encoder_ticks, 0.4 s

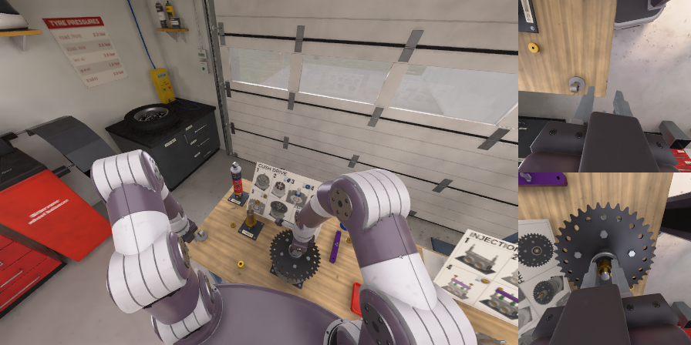R joints -24 15 34 113 -1 18 121, 335 -66 185, 0 0 -100, -99 10 0, 26. L joints 40 9 42 115 0 14 -150, 267 365 174, 0 0 -100, -94 34 0, 37. Torso joints 780. Base. Camera 22 20 880, 71 15 -69, 21 -98 0
1775,2214,2440,3332,2040,2253,3419,26,2506,2147,2531,3352,2044,2208,343,37,780,0,0,2048

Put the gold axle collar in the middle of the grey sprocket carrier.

1778,2216,2441,3332,2041,2250,3417,40,2505,2147,2530,3353,2042,2208,345,37,779,0,0,2048
